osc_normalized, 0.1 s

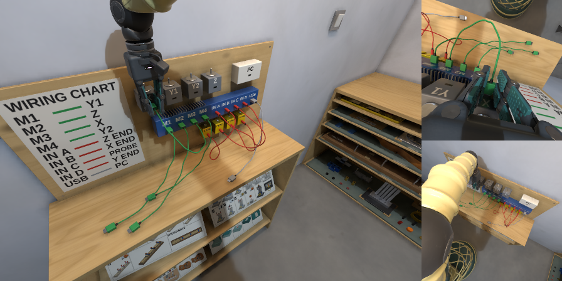R 775 -34 1109, -1 0 -100, 0 100 0, 19. Camera 278 96 1387, 64 -42 -64, -55 -84 1

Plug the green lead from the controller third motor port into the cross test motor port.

[0.003, 0.001, 0.000, 0.000, 0.000, 0.000, 1.00]
